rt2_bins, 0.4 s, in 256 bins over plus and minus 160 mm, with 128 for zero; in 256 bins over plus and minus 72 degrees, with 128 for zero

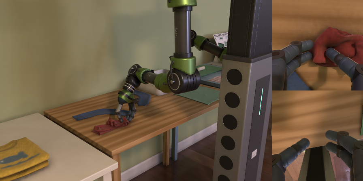R 309 -97 161, 0 0 -100, -13 -99 0, 27, tips 0 -23 145, 12 22 146, -12 21 146. L 374 243 19, 0 6 -100, 7 100 6, 22, tips 0 23 144, 12 -16 146, -12 -17 146. Base. Camera -612 1091 589, 69 -65 -31, -69 -73 -1

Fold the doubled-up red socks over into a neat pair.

0 128 128 128 128 128 128 201 128 128 128 128 128 128 128 128 128 128 131 128 128 128 128 219 128 128 128 128 132 128 128 133 128 128 128 128
